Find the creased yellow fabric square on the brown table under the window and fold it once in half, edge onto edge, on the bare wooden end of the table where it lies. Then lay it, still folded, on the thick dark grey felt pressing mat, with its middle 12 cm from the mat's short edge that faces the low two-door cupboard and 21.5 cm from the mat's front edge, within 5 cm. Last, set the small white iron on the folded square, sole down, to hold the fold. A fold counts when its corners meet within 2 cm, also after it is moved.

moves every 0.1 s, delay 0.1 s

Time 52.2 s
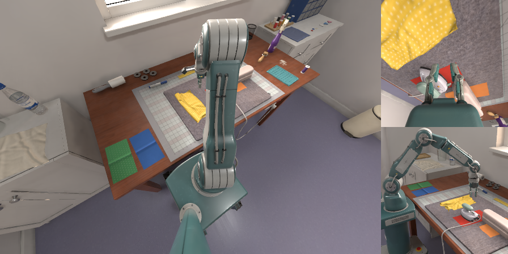C561 R514641403500600500485500599032

R547491485500477500500
R549497484500476500500
R546502485500478500500
R532512489500486500500
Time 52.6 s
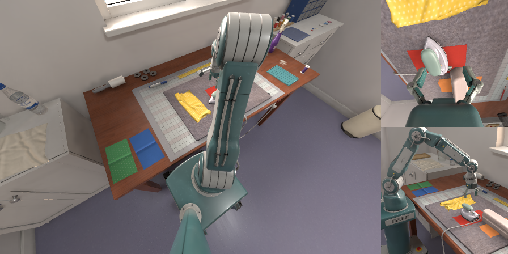C561 R534636397500600500451500587068

R517521494
R507515497
hold
hold
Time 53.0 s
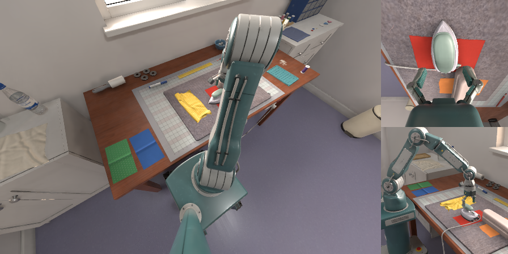C561 R544642394500600499441500581068

R499498499
hold
hold
R488490499500506500500
R475483500500513500500
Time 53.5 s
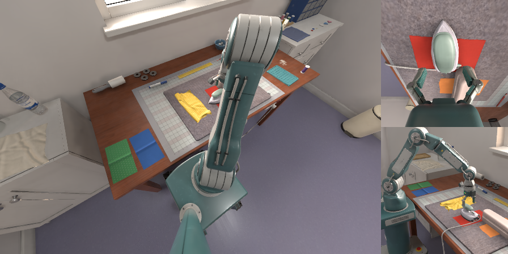C561 R543642394500600499442500582068

R465488503501518500500
R461496506501519500500
R475500504500512500500
R491499501500505500500
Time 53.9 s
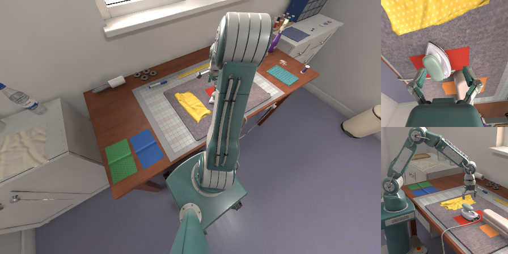C561 R528639396500600500464500593068

R500498499
hold
hold
hold
R480503504500508500460
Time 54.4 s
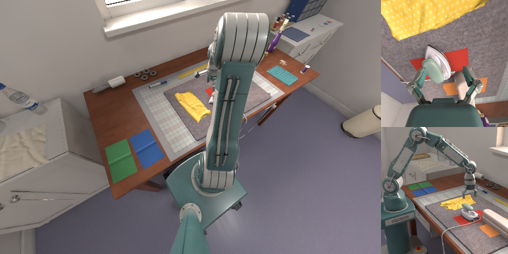C561 R528639396500600500466500594068

R460508510500517500460
R451511512500520500460
R452511511500520500460
R455511510500521500500
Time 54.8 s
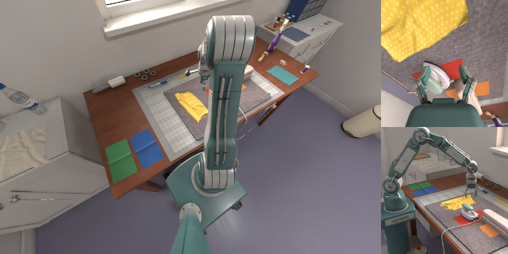C561 R514642400500600500486500599047

R459512509500521501500
R473519507500515501500
R487526505501509500500
R496524503501505500500
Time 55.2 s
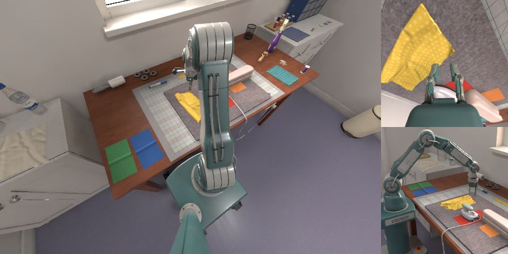C561 R497649403500600499514501599022

R500516502
R502510503
R502507503
R501506503
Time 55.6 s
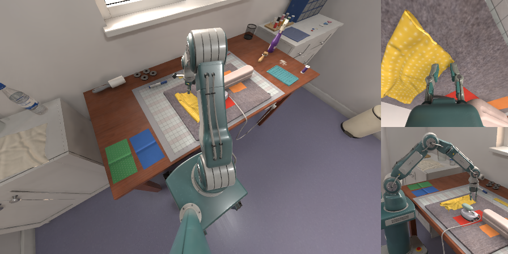C561 R496658405500600500518500598022

R501506503
R501505502
R501503501
R501501501
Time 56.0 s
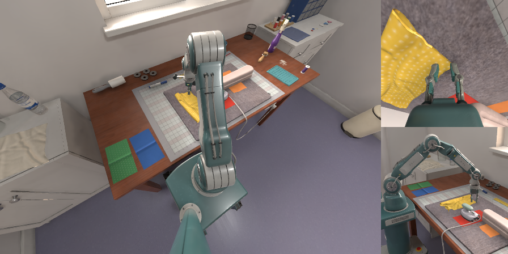C561 R496661406500600500518500598022

hold
R501500499500501500500
hold
hold
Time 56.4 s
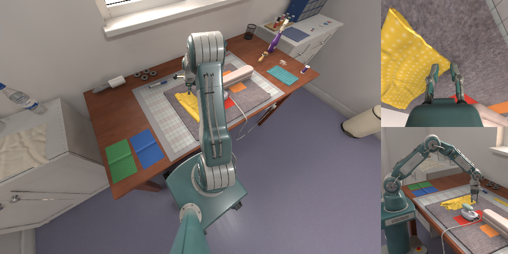C561 R496661407500600500519500598022

R500500499500500500490
R500500499500499500500
R501500499500498500500
R501501499500498500497
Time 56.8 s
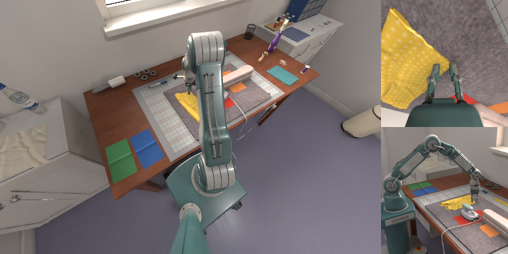C561 R496661407500600500518500598013

hold
R500500499
hold
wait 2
R503487497500501500500
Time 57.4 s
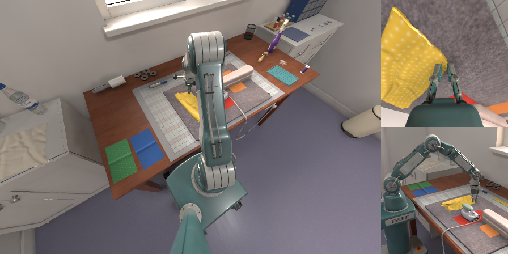C561 R496661407500600500517500599010

R506476494501499500500
R515478487501486500500
R523487481500473500500
R525491479500470500500
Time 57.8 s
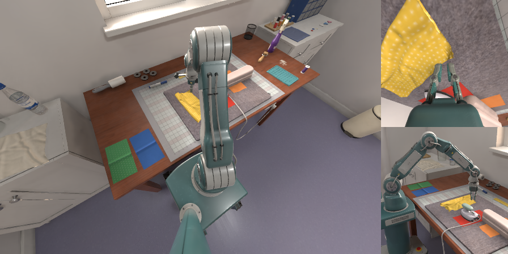C561 R501654403500600500502500600010

R522493481500475500500
R513495488500485500500
hold
hold
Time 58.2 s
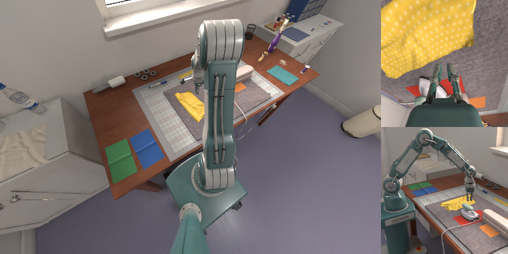C561 R509652397500600501472499596010

hold
R504498487499503500490
R508498474499507500500
R511496465500510500500
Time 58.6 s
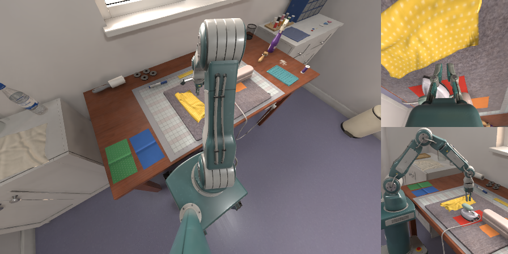C561 R510652394500600500476500597003

R512497460500512500500
R513498458500513500500
R512502461500512499500
R509510473500507499500
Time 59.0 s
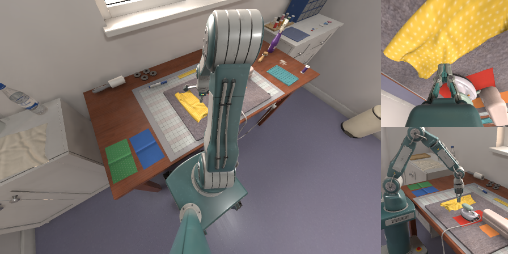C561 R515651377500600500493500600000

R506517485
R503517494
R501513498
R501508498
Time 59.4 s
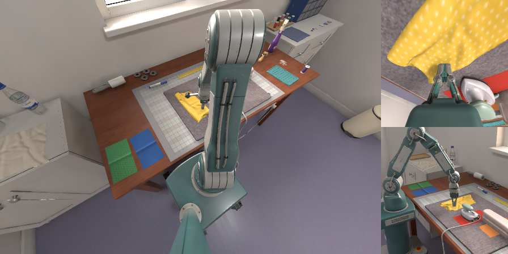C561 R518658371501600500498500600000

R501505498
R500502499
hold
hold
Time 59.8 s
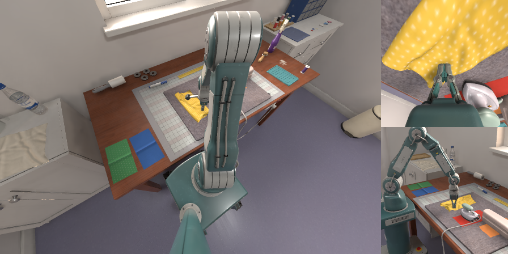C561 R518661371501600500497500600000

hold
R501499500
hold
R500499499
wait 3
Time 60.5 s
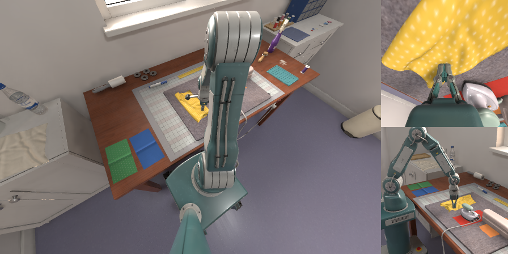C561 R518661371501600500497500600000

R501499499
R501500499
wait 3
R498500499
R494500498
R492500497
R491500496
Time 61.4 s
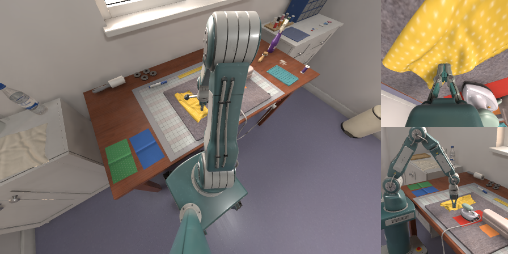C561 R516661371501600500497500600000

R492499497
R496499498
hold
hold
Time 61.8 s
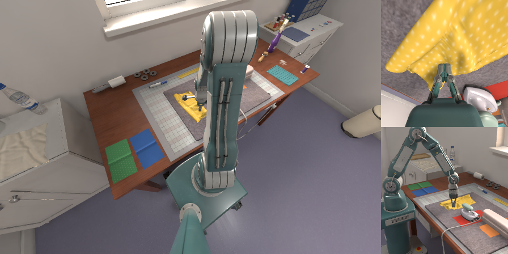C561 R514661370501600500497500600000

R499500499
R495499498
R493499497
R492500497
R494499497
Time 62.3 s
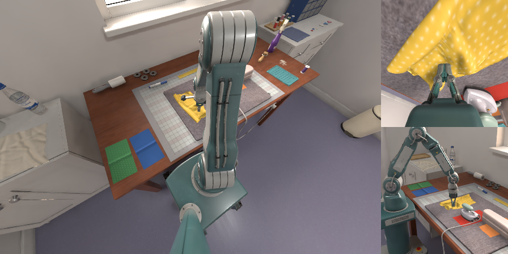C561 R512661369501600500497500600000

hold
hold
hold
R501500499500501501500
R502500498500504501500
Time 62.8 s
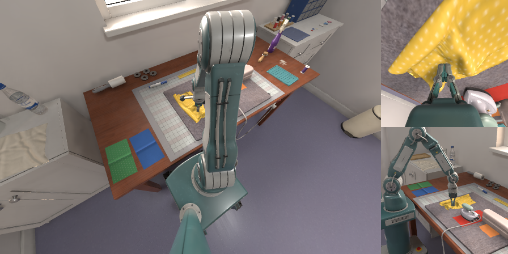C561 R510661369501600500497500600000

R502499497500505500500
R502499497499505500500
R502500497499505500500
R503500498500506500500
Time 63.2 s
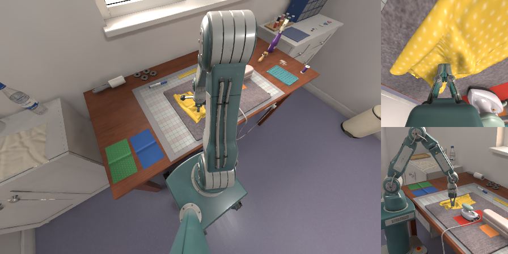C561 R511661368500600499505501600000

R503500498
R502500498500502500500
hold
hold
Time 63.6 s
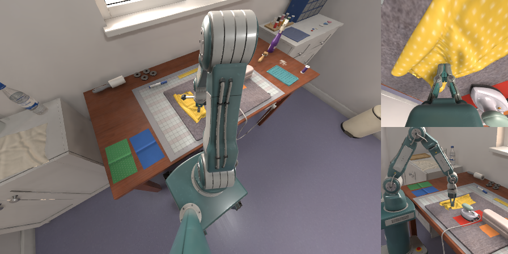C561 R512661368500600499510501600000

R500485500
R497474503
R488477517
R479487530
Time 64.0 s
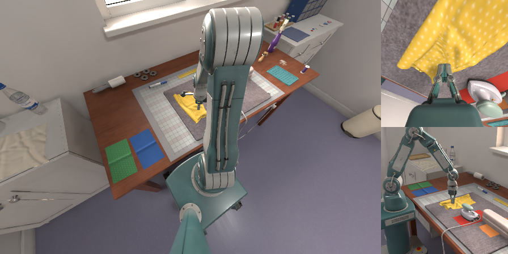C561 R510655369500600499510501600000

R475493537
R474497539
R474499539
R476500537
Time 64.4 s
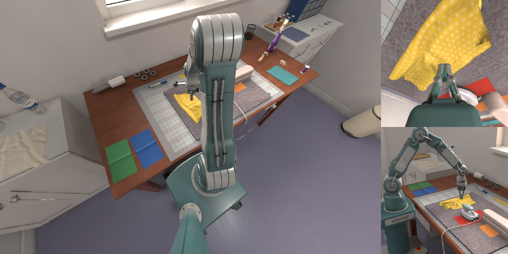C561 R499653386500600499510501600000

R481507529
R489515518
R495516508
R499513501
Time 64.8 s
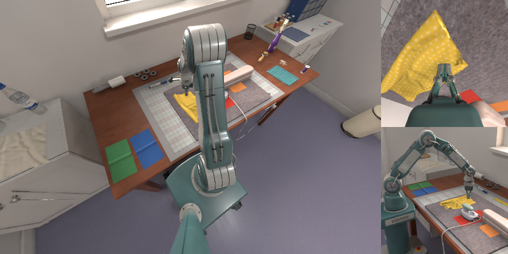C561 R491657397500600499510501600000

R500510499
R501507499
hold
hold
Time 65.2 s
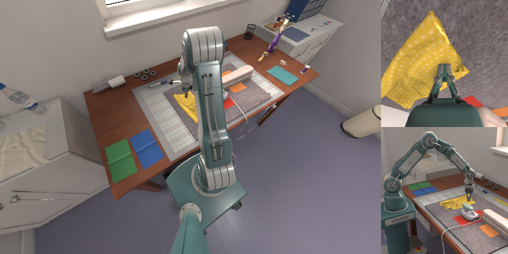C561 R491661397500600499510501600000

hold
R502501500500502500500
R505500503500505500500
R508500505500507500500
R508500505500508500500
R508500504500508500500
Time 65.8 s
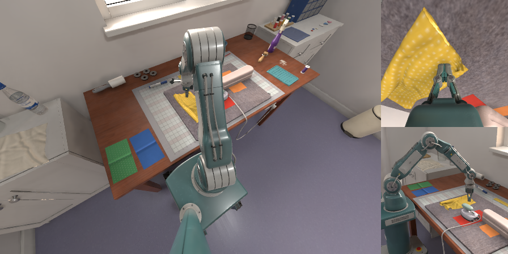C561 R493661398500600499516501599000

R509500504500508500500
R507500503500506500500
R504500501
hold
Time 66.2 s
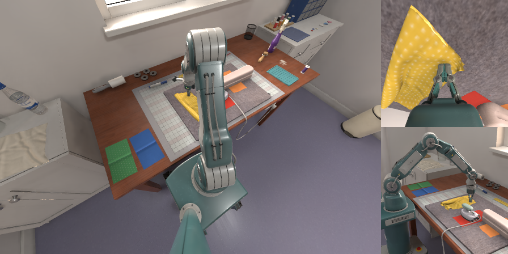C561 R495661400500600499526501596000

hold
hold
hold
R501487499
R502476499
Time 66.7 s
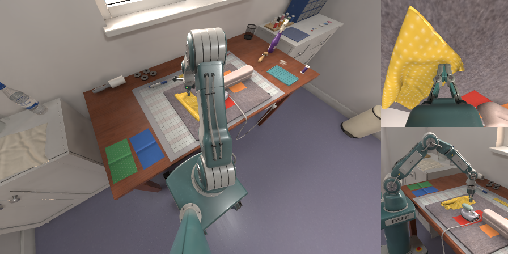C561 R496661401500600499527501596000

R507469498500495500500
R514468496500489500500
R523471494500481499500
R531475492501474499500
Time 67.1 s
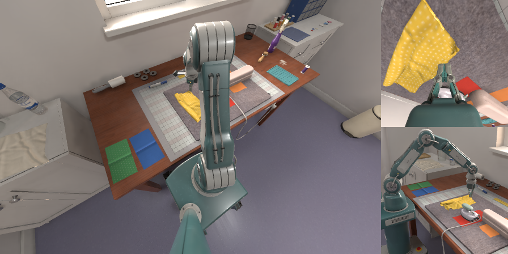C561 R500648400500600499515501599000

R534481490500472500500
R534486488500471500500
R535490487500471500500
R535492487500472500500
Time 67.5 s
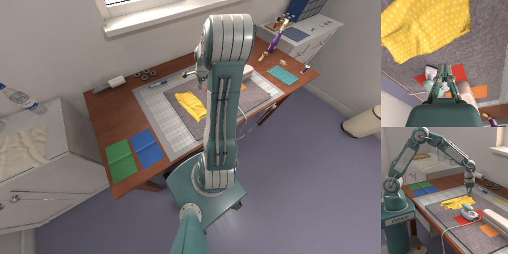C561 R515641396500600500472500596000

R530495488500475500500
R523496491500480499500
R513497495500489499500
hold
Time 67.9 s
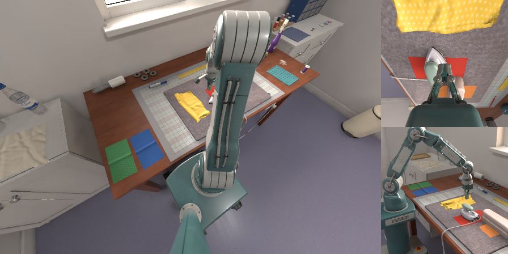C561 R526639392500600500442500582000

hold
hold
R509499500500500500540
R520499501500500500540
R528500502499500501540
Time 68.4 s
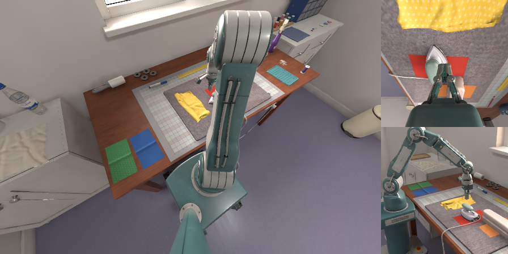C561 R528639392501600500441500581001

R531500503500500501540
R528501503500500500536
R522500502
R512499501
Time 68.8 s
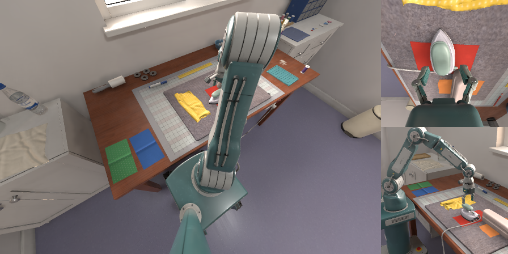C561 R540640394500600500441500581065

hold
hold
hold
hold
R500504499
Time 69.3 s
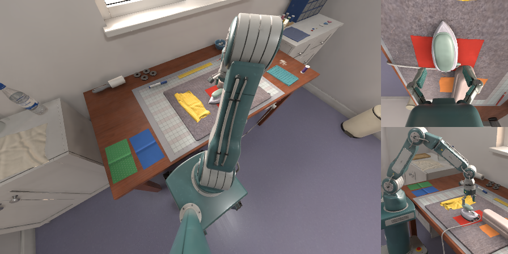C561 R543640394500600499441500581068

R500511499
R500516499
R500517499
R500516499501499500500
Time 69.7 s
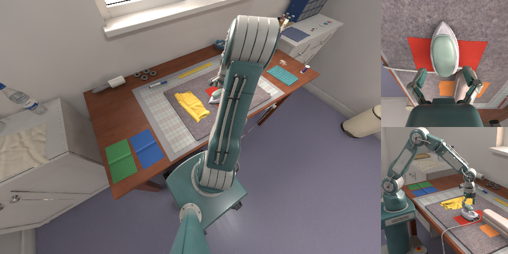C561 R543646394500600499441501581068

R500513499
R500506499
hold
R500498499
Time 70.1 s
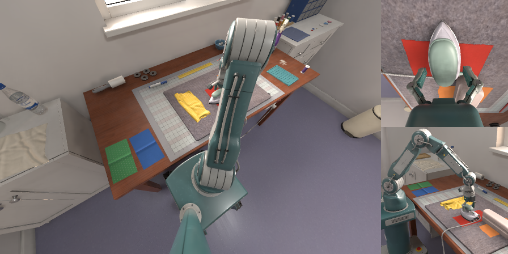C561 R543651394500600500441500580068

hold
R500498499500500500460
R500498499500500500460
R500498499500500500460
R500498499500500500460
